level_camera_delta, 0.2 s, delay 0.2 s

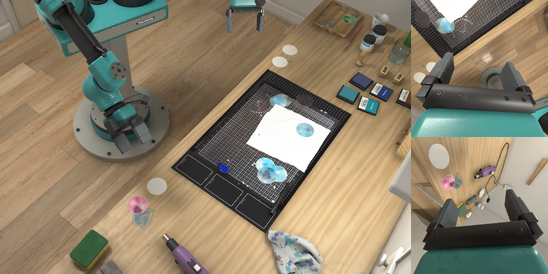R -152 983 702, 53 58 -62, 61 -77 -19, 94. L 177 906 1137, 5 87 -49, -98 -4 -17, 94. Camera 1175, 4 80 60, 100 -5 0

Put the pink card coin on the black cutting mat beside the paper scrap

R503512485514524480500
